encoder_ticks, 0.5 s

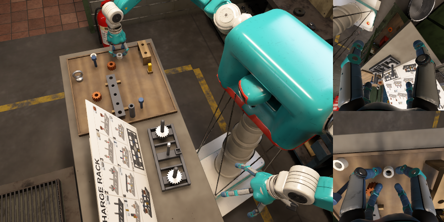R joints 54 99 -77 91 -77 65 66, 371 -599 53, 0 0 -100, -45 89 0, 45, tips 0 -29 123, 29 0 123, 0 29 123, -29 0 123. L joints 122 88 -119 138 -75 44 134, 350 230 189, 18 -36 -92, 33 90 -28, 126, tips 0 73 123, 73 0 123, 0 -73 123, -73 0 123. Torso joints 455. Camera 699 290 1005, -31 -43 -85, -85 53 3
2666,3170,1175,3080,1169,2787,2794,45,0,-29,123,29,0,123,0,29,123,-29,0,123,3441,3051,689,3613,1199,2550,3572,126,0,73,123,73,0,123,0,-73,123,-73,0,123,455

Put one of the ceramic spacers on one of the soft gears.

2638,3141,1165,3058,1159,2750,2791,44,0,-28,123,29,0,123,0,29,123,-29,0,123,3441,3051,689,3613,1199,2550,3572,126,0,73,123,73,0,123,0,-73,123,-73,0,123,455
